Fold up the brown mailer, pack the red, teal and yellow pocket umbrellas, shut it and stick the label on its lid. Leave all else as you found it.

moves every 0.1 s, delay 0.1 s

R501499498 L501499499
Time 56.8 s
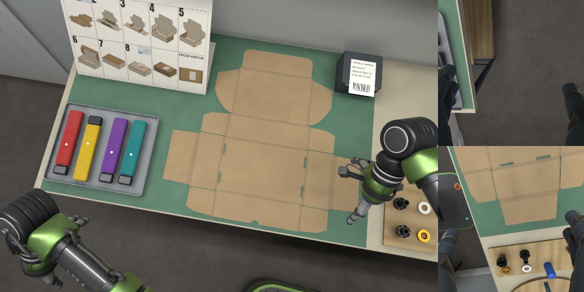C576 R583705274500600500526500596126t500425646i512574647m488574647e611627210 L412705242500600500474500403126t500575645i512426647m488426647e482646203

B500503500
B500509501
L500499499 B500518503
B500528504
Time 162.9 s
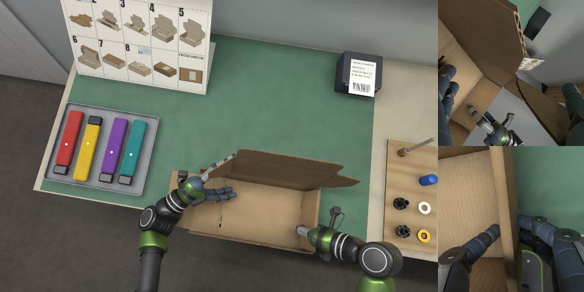C576 R563740251490597523597515480018t500480648i512514647m488515647e566695151 L508730288590522537501414550126t500574645i512426646m488426647e454692182

R500499500501500505500
hold
Li500493498
hold
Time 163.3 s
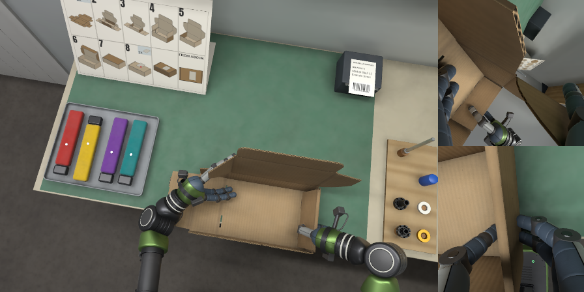C576 R563740251485596524596520480018t500480648i512514647m488515647e567695151 L508730288590522537501414550126t500575645i512426646m488426647e454692182

hold
hold
hold
R499499500500500498500t500512496i500492497m500491497
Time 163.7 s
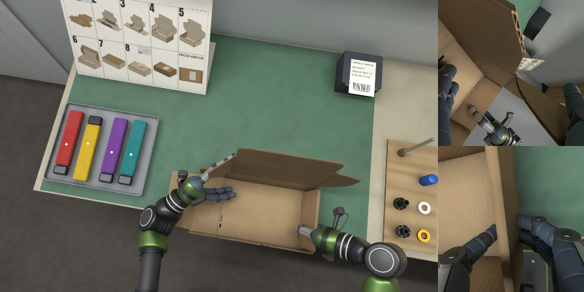C576 R563740251485596524596520480017t500480648i512514647m488515647e567695151 L508730288590523536501414550126t500575645i512426647m488426647e454692182

R498500500499500496500t500505499i500497499m500497499
R497501501499500492500t500499500i500501500m500501500
R496503501498500489500t500498500i500502500m500502500
R495504501498500486500t500497500i500502500m500503500 Li500493496
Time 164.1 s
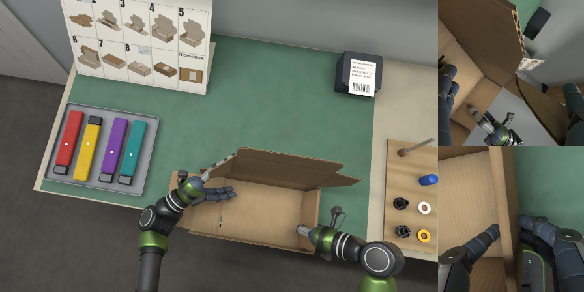C576 R563740251490597523597514480020t500479649i512516647m488517647e566695151 L508730288590523536501414550126t500575645i512426647m488426647e454692182

R495505501497500483500t500496500i500503500m500503500
R495505501497500482500t500491497i500509499m500510499
R495505501497499482500t500494497i500509499m500510499 Lt500499501
R496504501497499483500t500497496m500506499
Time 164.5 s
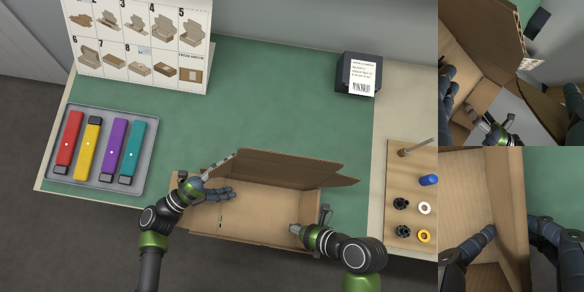C576 R561742252509598520598495480035t500471647i512523647m488524647e564695152 L508730288590522536501414550126t500575645i512426646m488426647e454692182

R497504501497500485500t500501497i500501500m500499500
R498503501498500488500t500503498i500498500
R499503501498500491500t500503499
R499502500499500494500t500503500 Lt500500499
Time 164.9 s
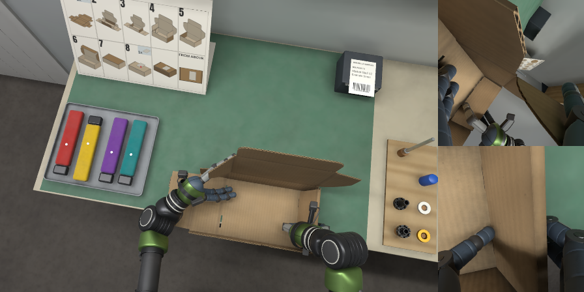C576 R561743253525595517596478481037t500472644i512525647m488526647e561694154 L508730288590522537501414550126t500575646i512426646m488426647e454692182

Rt500503501m500499500
Rt500498501i500499500m500499500
Rt500501500i500496499m500496499 Lt500501500
hold
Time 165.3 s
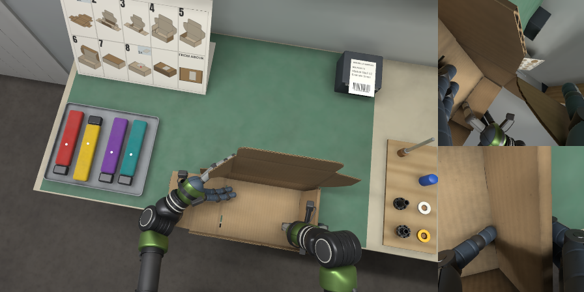C576 R561744253529594516595474481035t500473644i512525647m488524646e561694154 L508730288590522537501414550126t500574645i512426646m488426647e454692182

Rt500504500i500494499m500495499
Rt500505500
Rt500505499i500494499m500495499
Rt500506499i500492499m500494499 Li500493498
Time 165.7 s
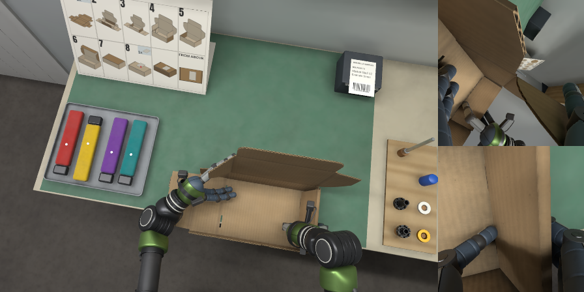C576 R561744253529594516595474481030t500475645i512523646m488522646e561694154 L508730288590522537501414550126t500575646i512426646m488426647e454692182

R501499499t500507498i500491498m500493498
R502499499t500507498i500491497m500492498
R502499499t500507498i500490497m500491498 Li500493497
R502499499t500507498i500490497m500491498
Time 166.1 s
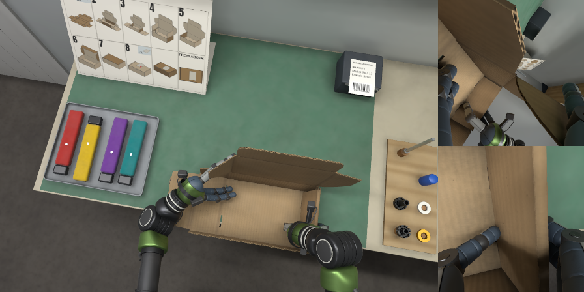C576 R561744252529595516595474481024t500478644i512520646m488519646e561694154 L508730288590522536501414550126t500575646i512426647m488426647e454692182

Rt500509498 Lt500499500
Rt500510497i500490497m500491497 Li500493496
R501499499501500503500t500512496i500489497m500491497
R501498499501500506500m500490497
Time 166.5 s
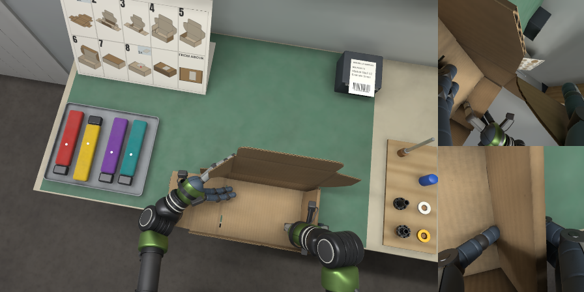C576 R562743252528595516595475481023t500478644i512519646m488518646e561694154 L508730288590522536501414550126t500574646i512426647m488426647e454692182

R502498499502500508500t500513496i500488497
R502498499501500508500t500514495i500488496m500489496 Lt500501499
R501498499501500505500t500514495i500487496m500488496
Rt500515495i500487496m500488496
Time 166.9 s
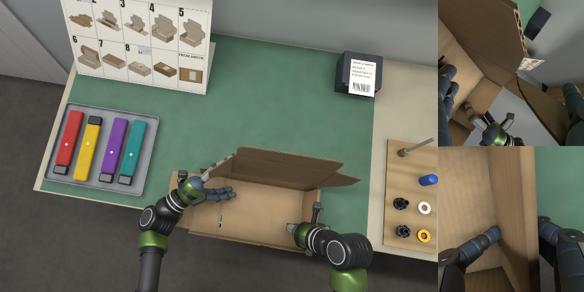C576 R562743252520596517597483481019t500480644i512517646m488516645e562694153 L508730288590523536501414550126t500575645i512426647m488426647e454692182

Rt500516494m500488496
Rt500516494i500486495m500487496
Rt500516493i500485494m500486495
Rt500516493i500484494m500485495 Lt500500501
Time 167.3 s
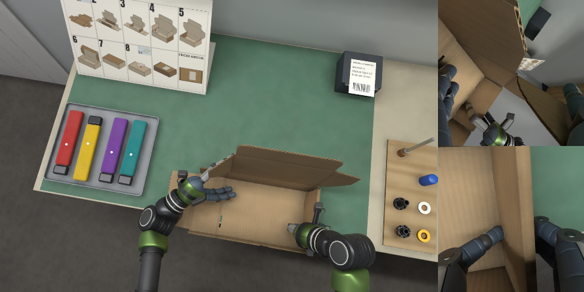C576 R562743252519597518597484481014t500484643i512515645m488514645e562694153 L508730288590523536501414550126t500575645i512426647m488426647e454692182

Rt500516493i500484494m500485494
Ri500484494m500485494
Rt500513495i500485495m500486495
R500499499500499502500i500485494
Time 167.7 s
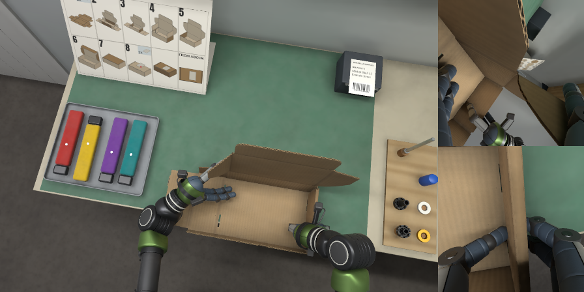C576 R562743252519597518597484481004t500489641i512511644m488510644e562694153 L508730288590523537501413550126t500576646i512426646m488426647e454692182

R500499500501499504500i500484493m500485494
R501499500501500507500i500484493
R501499500502500509500t500515493i500484493m500485493
R501499499502500511500
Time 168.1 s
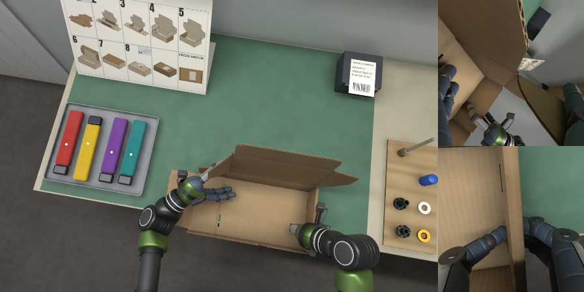C576 R563743252514597519598489481004t500489642i512510645m488510645e563694153 L508730288590523537502413550126t500575646i512426646m488426647e454692182

R501498499502500511500 Lt500499500
R501498499502500510500
R500498500502500508500 Li500493497
R500499500501500506500
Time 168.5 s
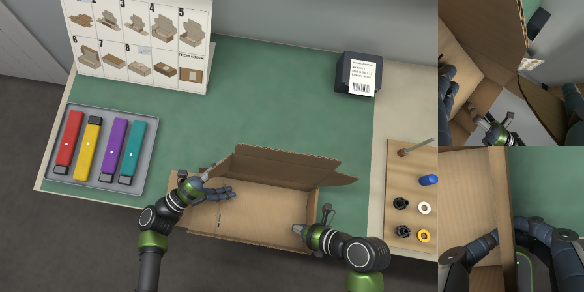C576 R563743252503598521598501481004t500489643i512509645m488509645e564694152 L508730288590523537502413550126t500574646i512426646m488426647e454692182

hold
R499499500
Lt500501500
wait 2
R498500500500500499500
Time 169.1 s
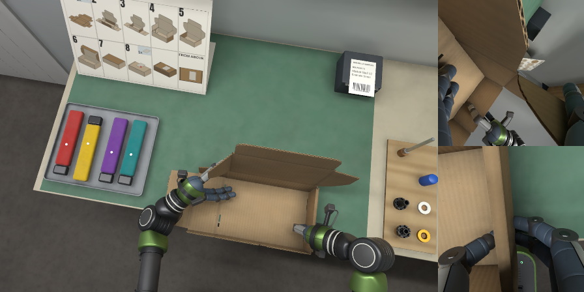C576 R563743252499598521598505481004t500488643i512509645m488509645e565694152 L508730288590523537502413550126t500575646i512426646m488426647e454692182

R498501500500500498500
R498502500500500497500
R498503500500500496500
R498504500499500496500
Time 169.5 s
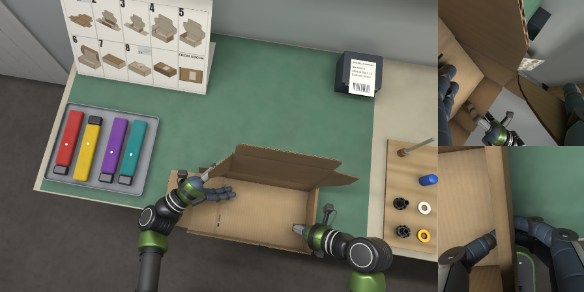C576 R563743252501598521598503481004t500488643i512509645m488509645e565694152 L508730288590523537502413550126t500576646i512426646m488426647e454692182

R498506500499500496500
R499507500499500496500 Lt500499500
R499508500 Li500493498
hold
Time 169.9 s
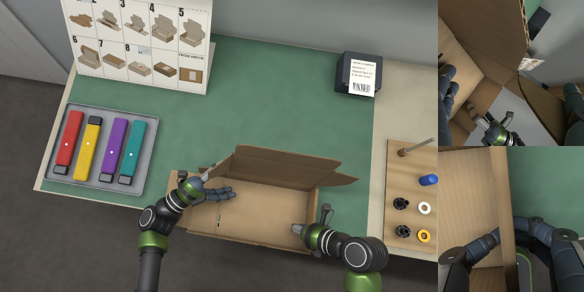C576 R563743252506598521598498480003t500489642i512509645m488509644e564694152 L508730288590522537501413550126t500575646i512426646m488426647e454692182

R499507500499500499500
hold
Lt500500499i500493496
hold
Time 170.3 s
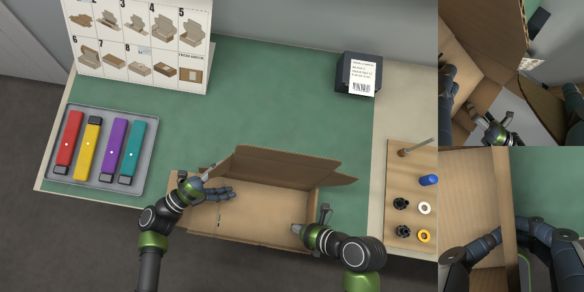C576 R563744252507598520598497480003t500489642i512509645m488509644e564694153 L508730288590523537501413550126t500575646i512426648m488426647e454692183

hold
R500504499t500508496i500492497m500492497 Lt500501500
R499502498t500499500i500499500m500499500
R499500499t500499500i500501500m500501500
R499499499t500498500i500502500m500502500
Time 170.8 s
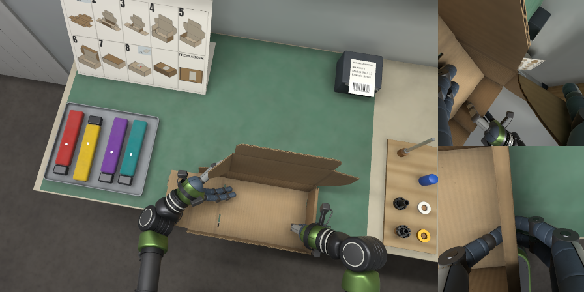C576 R563743252507598520598497481005t500488642i512510645m488510645e564694153 L508730288590523537501413550126t500575645i512426647m488426647e454692182

Rt500498500i500502500m500502500
Lt500500501
R500499499
Rt500501500
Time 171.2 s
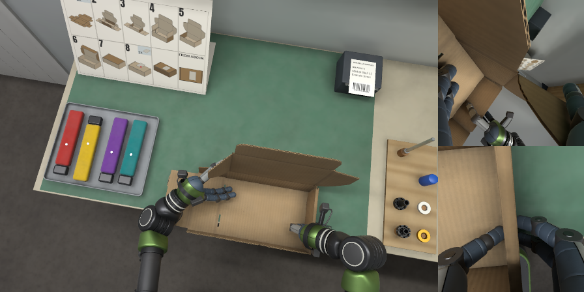C576 R562743252507598520598497481010t500486642i512513645m488513645e564694153 L508730288590523536501414550126t500576645i512426647m488426647e454692182

hold
Lt500499500
hold
Lt500499500
hold
hold
R501499499
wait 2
Rt500494503i500498502m500499502 L497497499501500501500
L493492500502500502500t500501499
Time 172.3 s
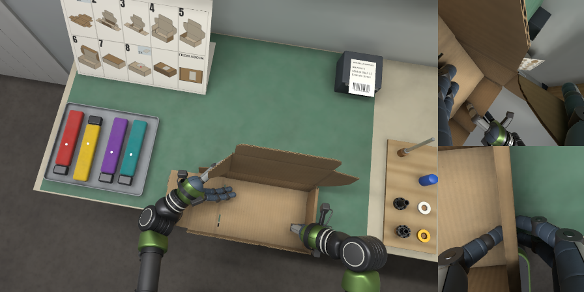C576 R562743252507598520598497481010t500486643i512513645m488513645e564694152 L508730288590523536501414550126t500574646i512426647m488426647e454692182

Ri500497501m500498501 L488485501502501503500
R500500499i500495500m500495500 L484481501503501505500i500496498
Ri500494500m500495500 L479480502504503508500i500503501
Ri500494500m500495500 L475484503505504512500i500506502
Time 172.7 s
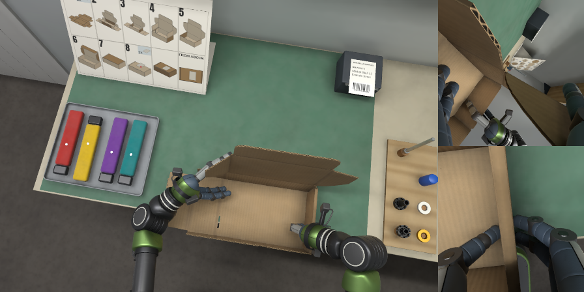C576 R563743252507598520598497480012t500481645i512510647m488510647e564694152 L504726289590526536505413548126t500575645i512420644m488426647e453693180

Ri500500499m500495500 L473489504506505515500i500505502
Rt500506498i500496497m500496498 L472493504507505517500t500500501i500503502
Rt500514495i500490495m500491495 L472493504507505517500
Rt500522490i500484492m500485491 L472493503507505517500
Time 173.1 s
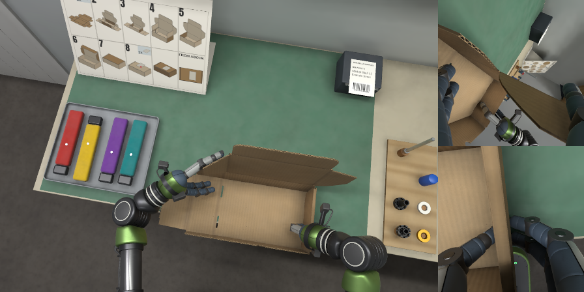C576 R563743252507598520598497481007t500482645i512506646m488506646e564694152 L495722290586538534523412541126t500576645i512425646m488426647e450693181

Rt500521490i500483492m500484492 L474493502506505515500i500501500
Rt500521490m500484492 L477494501505504514500
L481496501504504511500
L486497501503503509500
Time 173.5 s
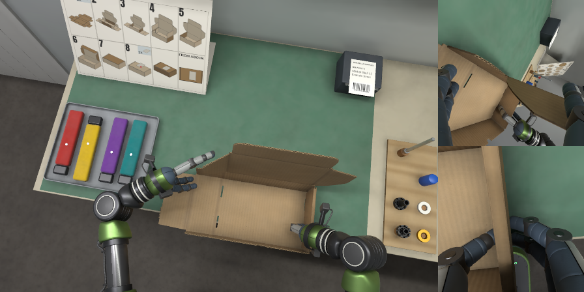C576 R563743252507598520598497481004t500484644i512505645m488505645e564694152 L486721291580550533540415533126t500575646i512426647m488426647e447692183

L491498500
hold
hold
hold
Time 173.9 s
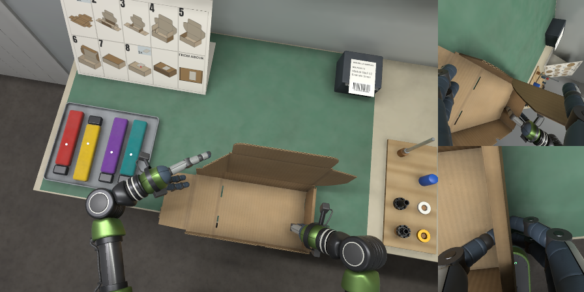C576 R563743252507598520598497480004t500484644i512505645m488505645e564694152 L483720291578554532546416530126t500575646i512426647m488426647e446691184

hold
R500499499500499500500 L498499499502501503500t500491500i500509500m500508500
R500499500500498500500 L496498498503502506500t500488500i500512500m500512500
R500499500500497500500 L492495497504502509500t500490499i500511500m500511500
R500499501500497500500 L490493495505503511500t500491499i500511500m500511500
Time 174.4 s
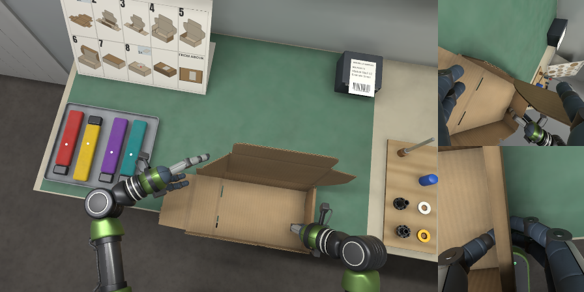C576 R562743252507598520598497482004t500484644i512505646m488505645e564694152 L482720291576557532549418528112t500565646i512436647m488436647e446691184

R499499501500496500500i500483491m500485492 L488490495507504514500t500490500i500511500m500511500
R499499501501495500500 L487489495508505516500t500489500i500511500m500511500
R499499501500495500500 L486489494508505518500t500489500i500511500m500511500
R499499501500496500500 L485490492508505518500t500489500i500511500m500511500
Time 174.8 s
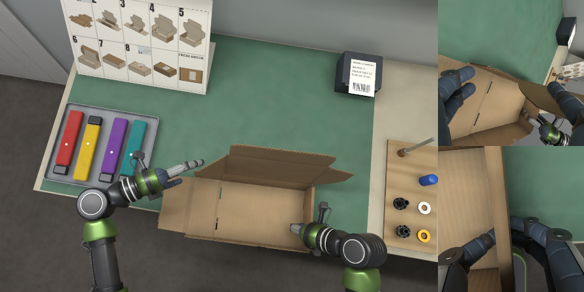C576 R562743253506598520599496486004t500484644i512505646m488505645e564694154 L478718290567566534563425519087t500553646i512449647m488449647e446692183

R499499501500497500500 L486492490508505518500t500489500i500510500m500510500
R499499501500497500500 L489493487507505518500t500497500i500502500m500502500
R500500500 L492494484507506519500t500488499i500509499m500509499
R500502500 L494494481507506519500t500499500i500501500m500501500
